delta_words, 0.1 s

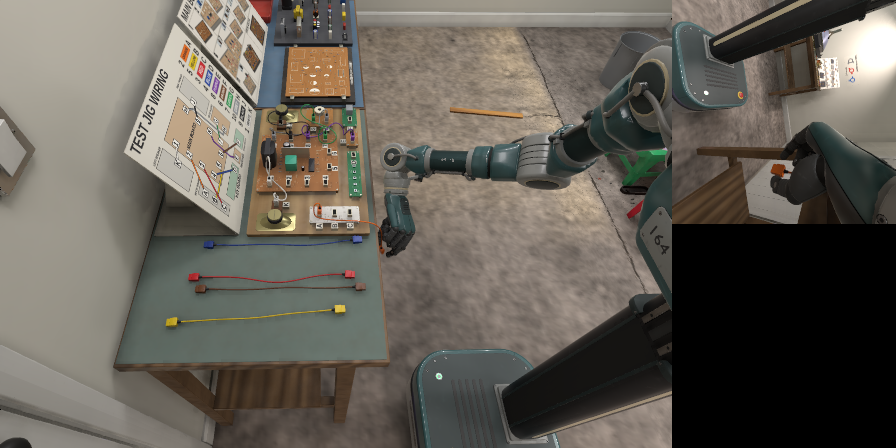R 137 864 531, -47 81 -36, 54 -6 -84, 14, tips 15 26 124, 15 68 126, 6 43 74, -10 40 66, -21 39 59. Base. Camera 1550, 1 82 57, 100 -1 0

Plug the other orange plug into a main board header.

R right 0 tipleft 1 close 1t500500500i500499500m500500500r500500500l500500500
